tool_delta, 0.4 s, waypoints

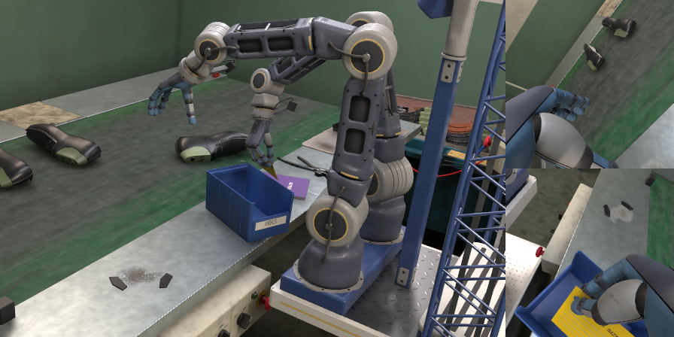R 104 648 1571, 47 88 -3, -70 35 -63, 0, tips 13 35 105, 18 44 106, 2 43 104, -10 40 102. L -137 464 1357, 0 100 0, 85 0 -53, 81, tips 13 10 103, 18 -89 104, 3 -89 105, -11 -90 102. Camera 854, 4 39 92, 100 -9 0

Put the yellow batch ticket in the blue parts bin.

R487493501499507504500t503532482i498478489m501494496r501497499 L500500500
